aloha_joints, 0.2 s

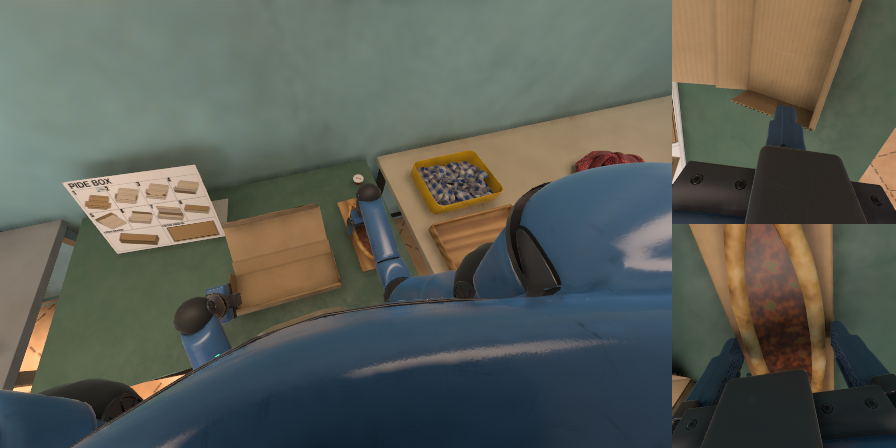R joints 5 4 96 0 -100 -5, 460 -250 37, -1 0 -100, -1 -100 0, 94. L joints 11 -31 139 6 -89 -103, 313 238 123, 34 -4 -94, -94 4 -34, 0. Torso joints 737. Base. Camera 92 -20 844, 45 -15 -88, -31 -95 0
[0.191, -0.536, 2.420, 0.101, -1.552, -1.793, 0.00, 0.087, 0.073, 1.673, -0.005, -1.752, -0.081, 1.00, 0.737, 0.000, 0.000, 0.000]

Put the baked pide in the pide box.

[0.192, -0.536, 2.420, 0.102, -1.552, -1.794, 0.00, 0.084, 0.071, 1.646, -0.005, -1.722, -0.077, 1.00, 0.737, 0.000, 0.000, 0.000]
